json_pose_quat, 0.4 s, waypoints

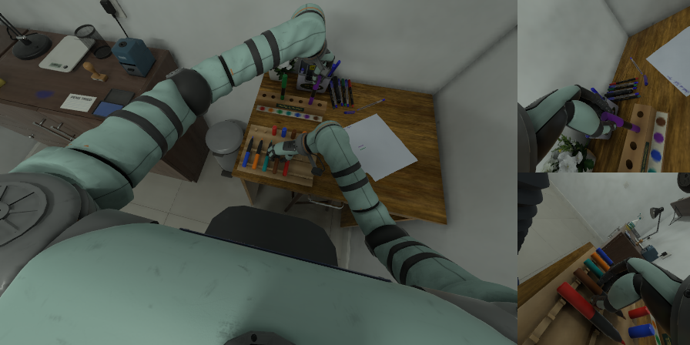R 384 23 27, 0 15 -99, 2 99 15, 18, tips 13 24 104, 18 55 105, 3 54 105. L 630 -54 154, 3 1 -100, -81 59 -2, 11, tips 13 -27 105, 20 -51 105, 6 -50 105. Base. Camera 126 14 577, 33 11 -94, 22 -97 -3
{"right": {"position": [0.384, 0.023, 0.027], "rotation": [0.001, 0.008, 0.997, 0.076], "gripper": 0.018, "thumb": [0.013, 0.024, 0.104], "index": [0.018, 0.055, 0.105], "middle": [0.003, 0.054, 0.105]}, "left": {"position": [0.630, -0.054, 0.154], "rotation": [0.015, -0.455, 0.891, -0.004], "gripper": 0.011, "thumb": [0.013, -0.027, 0.105], "index": [0.020, -0.051, 0.105], "middle": [0.006, -0.050, 0.105]}, "base": [0.000, 0.000, 0.000]}

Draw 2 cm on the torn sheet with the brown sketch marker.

{"right": {"index": [0.018, 0.054, 0.105], "middle": [0.003, 0.055, 0.105]}, "left": {"position": [0.632, -0.055, 0.139], "rotation": [0.017, -0.455, 0.890, -0.001], "gripper": 0.000, "thumb": [0.013, -0.031, 0.104], "index": [0.020, -0.050, 0.104], "middle": [0.005, -0.047, 0.104]}}
